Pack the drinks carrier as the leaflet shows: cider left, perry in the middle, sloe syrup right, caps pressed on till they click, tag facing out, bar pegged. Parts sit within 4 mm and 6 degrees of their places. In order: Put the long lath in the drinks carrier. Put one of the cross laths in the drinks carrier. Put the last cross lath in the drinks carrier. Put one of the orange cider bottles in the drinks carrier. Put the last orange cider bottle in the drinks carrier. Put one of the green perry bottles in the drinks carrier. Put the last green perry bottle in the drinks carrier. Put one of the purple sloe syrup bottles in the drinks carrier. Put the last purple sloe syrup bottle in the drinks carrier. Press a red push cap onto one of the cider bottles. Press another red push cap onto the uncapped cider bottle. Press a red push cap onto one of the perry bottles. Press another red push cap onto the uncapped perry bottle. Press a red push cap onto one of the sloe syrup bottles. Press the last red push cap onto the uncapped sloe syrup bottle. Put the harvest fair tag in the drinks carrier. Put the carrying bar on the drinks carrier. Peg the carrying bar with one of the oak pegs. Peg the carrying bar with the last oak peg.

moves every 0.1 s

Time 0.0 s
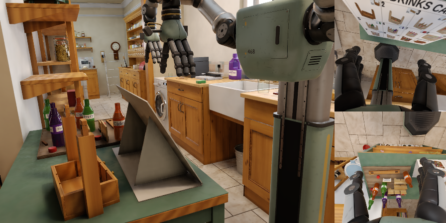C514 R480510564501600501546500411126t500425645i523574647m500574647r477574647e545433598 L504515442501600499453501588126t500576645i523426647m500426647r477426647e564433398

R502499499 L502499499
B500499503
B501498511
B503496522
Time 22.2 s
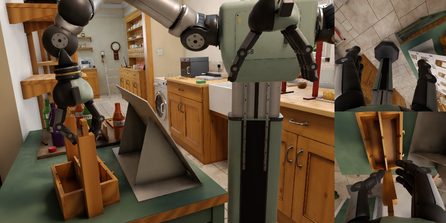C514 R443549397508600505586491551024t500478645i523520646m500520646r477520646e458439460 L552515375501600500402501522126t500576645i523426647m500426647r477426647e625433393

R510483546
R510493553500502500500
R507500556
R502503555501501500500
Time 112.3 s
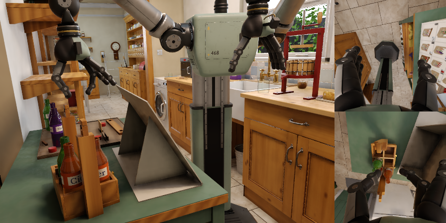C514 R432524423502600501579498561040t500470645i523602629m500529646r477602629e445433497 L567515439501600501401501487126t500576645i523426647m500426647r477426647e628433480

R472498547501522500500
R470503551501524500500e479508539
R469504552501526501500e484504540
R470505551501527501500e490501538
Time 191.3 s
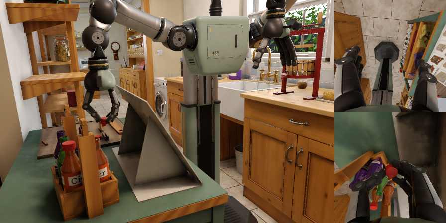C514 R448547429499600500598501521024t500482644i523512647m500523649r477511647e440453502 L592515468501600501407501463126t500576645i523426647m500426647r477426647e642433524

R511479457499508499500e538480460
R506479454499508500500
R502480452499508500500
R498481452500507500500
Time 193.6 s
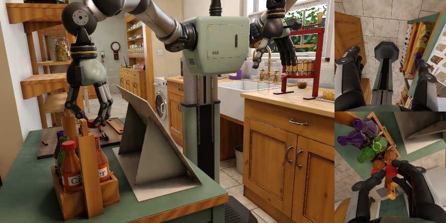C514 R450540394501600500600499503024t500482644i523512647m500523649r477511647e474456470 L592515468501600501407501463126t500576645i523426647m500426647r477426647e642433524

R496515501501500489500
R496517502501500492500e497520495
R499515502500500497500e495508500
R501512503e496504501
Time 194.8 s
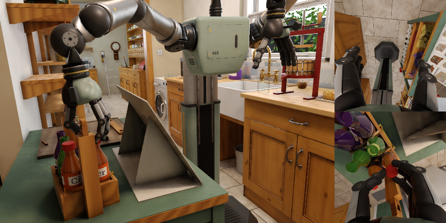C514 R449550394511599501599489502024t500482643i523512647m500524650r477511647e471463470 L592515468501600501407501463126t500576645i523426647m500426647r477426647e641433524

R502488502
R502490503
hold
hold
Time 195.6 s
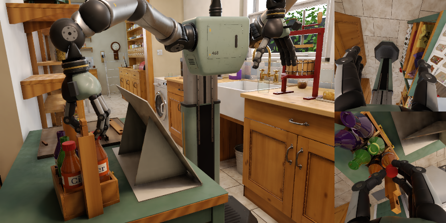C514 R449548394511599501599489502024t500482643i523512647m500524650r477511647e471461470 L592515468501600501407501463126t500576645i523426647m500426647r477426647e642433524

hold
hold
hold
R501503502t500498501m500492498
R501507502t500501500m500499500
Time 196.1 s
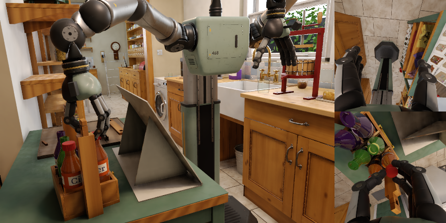C514 R449548394511599501599489502024t500482644i523512647m500524650r477511647e471461470 L592515468501600501407501463126t500576645i523426647m500426647r477426647e642433524

R500506503t500500499i500501500m500501500r500501500
R500503503t500501499
Rt500500499i500502500m500501500r500502500
R501499502t500499500i500502500m500501500r500502500
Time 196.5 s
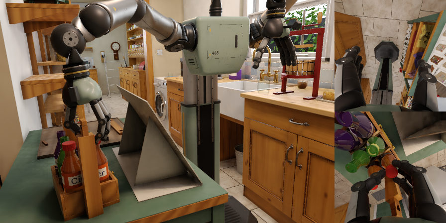C514 R449551394511599501599489502027t500481644i523513647m500526650r477512647e471463470 L592515468501600501407501463126t500576645i523426647m500426647r477426647e642433524

Rt500495500i500506500m500505499r500506500
R501498502t500489501i500512500m500504498r500512500
R501497503t500483501i500514500m500505498r500516500
Rt500489501i500512500m500502498
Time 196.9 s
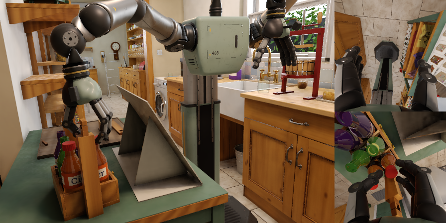C514 R449550394511599501599489502040t500472644i523523647m500530648r477522647e471462470 L592515468501600501407501463126t500576645i523426647m500426647r477426647e642433524

Rt500495501
hold
Rt500502500
Rm500499500
R501496502t500501500i500501500m500501500r500501500
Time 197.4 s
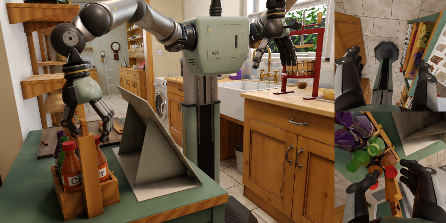C514 R449550394511599501599489502045t500467645i523530647m500531647r477530647e471462470 L592515468501600501407501463126t500576645i523426647m500426647r477426647e642433524

R501484503500499500500
R501473506500497500500m500501500
R500472516500494500500
R498477528500492501500
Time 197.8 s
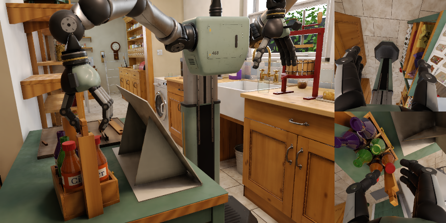C514 R449542397511599502599489507046t500468645i523531647m500531647r477530647e470456472 L592515468501600501407501463126t500576645i523426647m500426647r477426647e642433524

R495485541500489501500
R493493550500486501500
R493498555500485501500
R494499556500484501500
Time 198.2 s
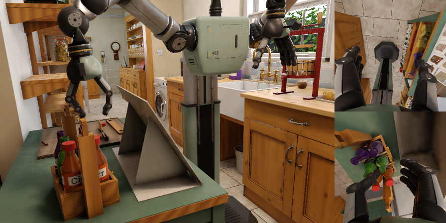C514 R445538416509600503596491526046t500468645i523531647m500531647r477530647e456443489 L592515468501600501407501463126t500576645i523426647m500426647r477426647e641433524

R494499556500483501500
R494499556500482501500
R493499556500482502500
R492499555500482502500
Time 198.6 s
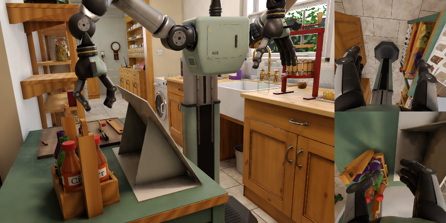C514 R441538440507600504586492550046t500468645i523531647m500531647r477530647e445437509 L592515468501600501407501463126t500576645i523426647m500426647r477426647e642433524

R490500555500481501500
R488502553500481501500
R483506550500481501500
R479510547500482501500e502489526
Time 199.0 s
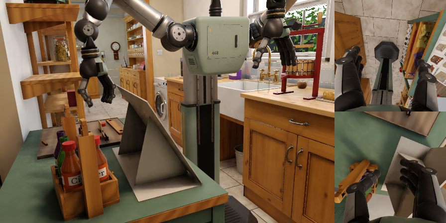C514 R434540463504600504568494573046t500468645i523531647m500531647r477530647e442431527 L592515468501600501407501463126t500576645i523426647m500426647r477426647e641433524

R475513544499482501500
R470516541499481501500
R467519537499481501500
R464520534499482501500
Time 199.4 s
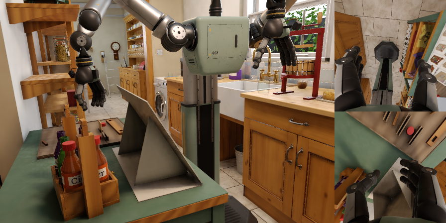C514 R421547480502600504545496589046t500468645i523531647m500531647r477530647e442429536 L592515468501600501407501463126t500576645i523426647m500426647r477426647e641433523

R463521533499482501500
R463522533499481501500
R463522533498482501500
R463522533498483501500
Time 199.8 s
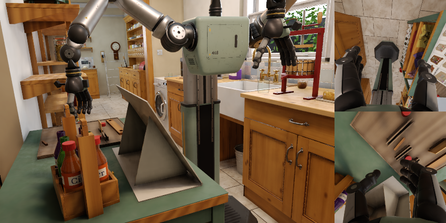C514 R404557493501600502519497598046t500468645i523531647m500531647r477530647e439432537 L592515468501600501407501463126t500576645i523426647m500426647r477426647e641433523

R463522533499483501500
R463522532499483501500
R463523532499484501500
R464522532499486501500
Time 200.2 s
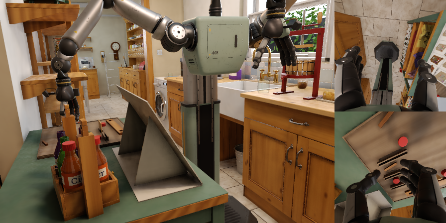C514 R387568506500600501493499600046t500468645i523531647m500531647r477530647e434440536 L592515468501600501407501463126t500576645i523426647m500426647r477426647e642433523

R468521529499488500500
R475520523499490500500
R485521514499494501500
R494521506
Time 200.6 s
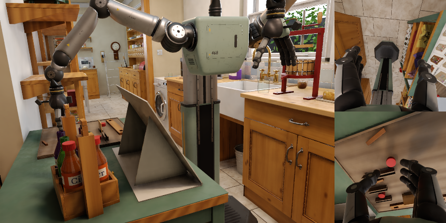C514 R375577516501600500479500598046t500468645i523531647m500531647r477530647e429449535 L592515468501600501407501463126t500576645i523426647m500426647r477426647e642433523

R499513502500499501500
hold
hold
hold
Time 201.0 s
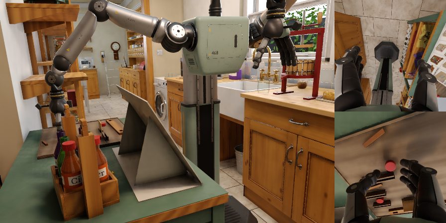C514 R374581516500600500478500597046t500468645i523531647m500531647r477530647e428452534 L592515468501600501407501463126t500576645i523426647m500426647r477426647e642433523

hold
hold
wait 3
R501500501
hold
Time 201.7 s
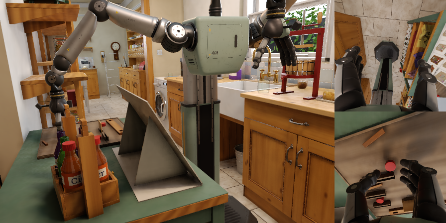C514 R375581516500600500478500597046t500468645i523531647m500531647r477530647e428452534 L592515468501600501407501463126t500576645i523426647m500426647r477426647e642433523

hold
hold
R500503501
R500507501
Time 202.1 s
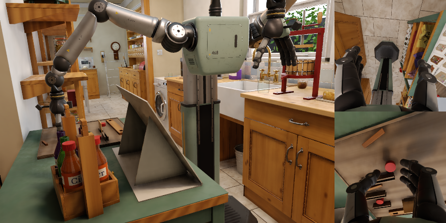C514 R374582516500600500478500597046t500468645i523531647m500531647r477530647e428453534 L592515468501600501407501463126t500576645i523426647m500426647r477426647e642433523

R500510500
R500511501
R500510501
R500507501
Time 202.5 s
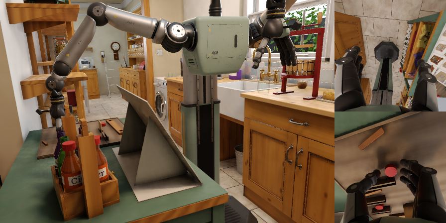C514 R374587515500600500478500597046t500468645i523531647m500531647r477530647e427457532 L592515468501600501407501463126t500576645i523426647m500426647r477426647e642433523

hold
R501500502
hold
hold
Rt500509500i500490500m500492500r500491500
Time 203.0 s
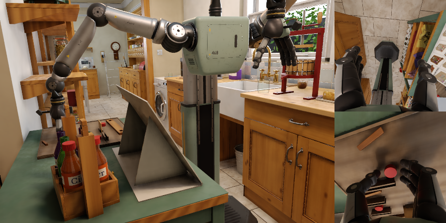C514 R374588516500600500478500597045t500468645i523531647m500531647r477530647e426457532 L592515468501600501407501463126t500576645i523426647m500426647r477426647e642433523

Rt500511500i500491502m500489501r500490501
Ri500490501m500489500r500489501
Ri500489500m500489500r500489500
Ri500489499m500492499r500489499
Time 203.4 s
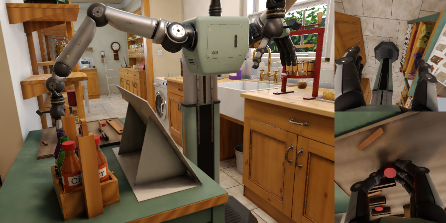C514 R374588516500600500478500597026t500476645i523518648m500521648r477517648e426457532 L592515468501600501407501463126t500576645i523426647m500426647r477426647e642433523

Rt500504500m500487498
Rt500507499m500487497r500495499
Rt500510498r500493498
Rt500512496r500492496
Rt500514495r500490496
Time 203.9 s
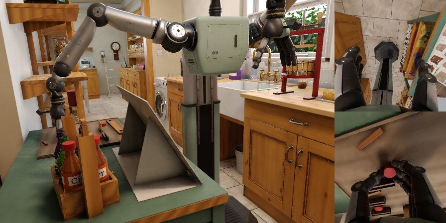C514 R374588516500600500478500597024t500477646i523512647m500519649r477513647e426457532 L592515468501600501407501463126t500576645i523426647m500426647r477426647e642433523

Rt500515494r500490495
hold
hold
R502496500
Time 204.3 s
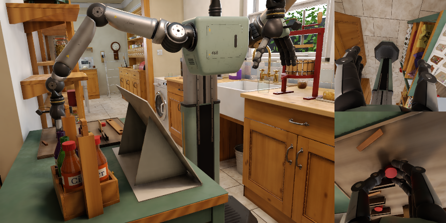C514 R374588516499600500477500597024t500480644i523512647m500521649r477509645e426457532 L592515468501600501407501463126t500576645i523426647m500426647r477426647e641433523

R503491500
R503486501500501499500
R502484502
R501485502t500497502r500508504
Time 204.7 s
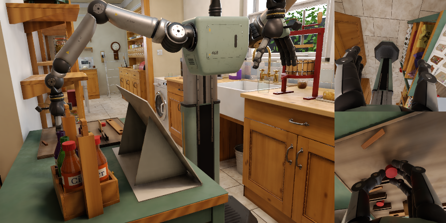C514 R374583515500600500478500598024t500481644i523512647m500522650r477503643e428454533 L592515468501600501407501463126t500576645i523426647m500426647r477426647e642433524

R501490502t500495502
R500494501t500494502
Rt500499501
Rt500506499
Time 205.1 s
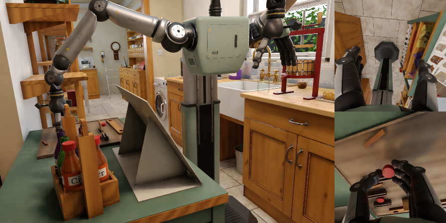C514 R374580516500600500478500598026t500472647i523512647m500515648r477511646e428452533 L592515468501600501407501463126t500576645i523426647m500426647r477426647e641433523

Rt500513496
Rt500517494m500499498
Rt500521492m500498497
Rt500522490m500496497
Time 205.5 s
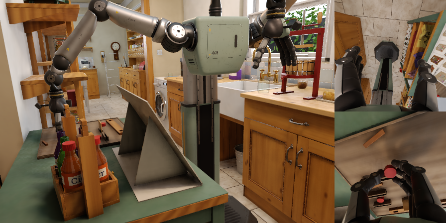C514 R374580516500600500478500598024t500480644i523512647m500522648r477511647e428452534 L592515468501600501407501463126t500576645i523426647m500426647r477426647e642433523

Rt500519492m500488496
Rt500512495m500483495
Rt500504500
hold
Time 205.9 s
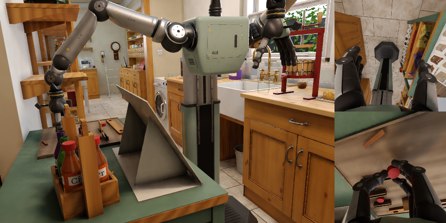C514 R374580516500600500478500598023t500486642i523512647m500527649r477511647e428452534 L592515468501600501407501463126t500576645i523426647m500426647r477426647e642433523

hold
hold
hold
R504494488e500500499
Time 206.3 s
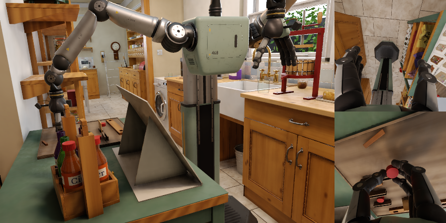C514 R374580516500600500478500598024t500483644i523512647m500525648r477511647e428452534 L592515468501600501407501463126t500576645i523426647m500426647r477426647e642433523

R508489473
R511485462
R512482455
R513481451
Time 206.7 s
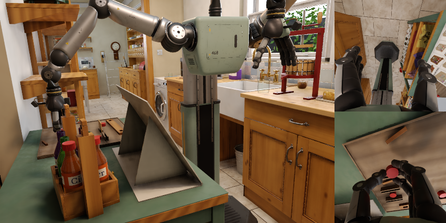C514 R379575500500600500478500598024t500483644i523512647m500525648r477511647e430449530 L592515468501600501407501463126t500576645i523426647m500426647r477426647e641433523

R514481451
R514481452
R513480452
R514480451
